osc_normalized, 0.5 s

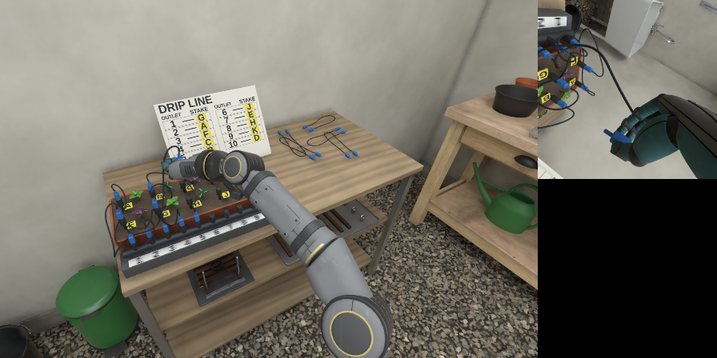R 680 61 1150, 95 -3 -32, 3 100 -1, 8, tips 13 28 104, 18 49 105, 4 49 105. Base. Camera 92 91 1544, 71 -32 -63, -40 -91 0

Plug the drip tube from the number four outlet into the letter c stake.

[0.016, -0.004, -0.009, 0.000, 0.000, 0.000, 1.00, -0.005, 0.009, -0.004, 0.000, 0.000, 0.000, 0.000, 0.000, 0.000, 0.664, -0.082, 0.000]
